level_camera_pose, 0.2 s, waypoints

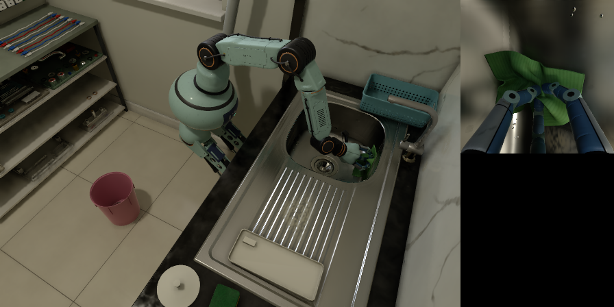R 566 994 790, 86 50 6, 40 -60 -69, 6, tips 0 -1 146, 10 11 148, -13 11 142. Base. Camera 1714, -1 77 64, 100 1 0
R642749448586550506540440431006t500500500i500500500m500500500 B500500500

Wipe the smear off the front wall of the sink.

R639749440586550505539440431014t500523484i471478476m513489490
